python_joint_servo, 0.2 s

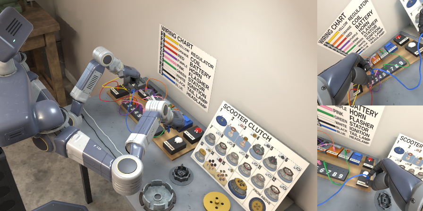R joints 62 88 -88 97 74 -55 50, 557 -232 166, 1 30 -95, 100 -9 -2, 0, tips 14 36 125, 16 57 127, 6 44 64, -10 43 57, -22 41 52. L joints -59 61 39 96 -48 -97 -7, 521 5 228, 5 0 -100, -100 4 -5, 0, tips 14 -35 125, 16 -58 127, 7 -44 68, -10 -42 60, -22 -41 54. Torso joints 561. Base. Camera -93 -1022 1114, 46 62 -63, 82 -57 4
right.servo_j([1.082, 1.536, -1.537, 1.694, 1.296, -0.956, 0.879])
right.gripper.move(0.000)
right.move_thumb(0.014, 0.036, 0.125)
right.move_index(0.016, 0.057, 0.127)
right.move_middle(0.006, 0.044, 0.064)
right.move_ring(-0.010, 0.043, 0.057)
right.move_little(-0.022, 0.041, 0.052)
left.servo_j([-1.025, 1.069, 0.682, 1.678, -0.831, -1.695, -0.118])
left.gripper.move(0.000)
left.move_thumb(0.014, -0.035, 0.125)
left.move_index(0.016, -0.058, 0.127)
left.move_middle(0.007, -0.044, 0.068)
left.move_ring(-0.010, -0.042, 0.060)
left.move_little(-0.022, -0.041, 0.054)
torso.move(0.561)
base.move(0.000, 0.000, 0.000)

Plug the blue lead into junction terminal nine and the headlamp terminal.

right.servo_j([1.124, 1.425, -1.490, 1.609, 1.463, -0.886, 0.647])
right.move_thumb(0.016, 0.043, 0.123)
right.move_index(0.017, 0.050, 0.124)
right.move_middle(0.006, 0.044, 0.066)
right.move_ring(-0.010, 0.042, 0.059)
right.move_little(-0.021, 0.040, 0.054)
left.servo_j([-1.013, 1.101, 0.733, 1.584, -0.737, -1.631, -0.053])
left.move_thumb(0.014, -0.045, 0.122)
left.move_index(0.017, -0.049, 0.124)
left.move_middle(0.007, -0.044, 0.067)
left.move_ring(-0.010, -0.042, 0.059)
left.move_little(-0.021, -0.041, 0.054)
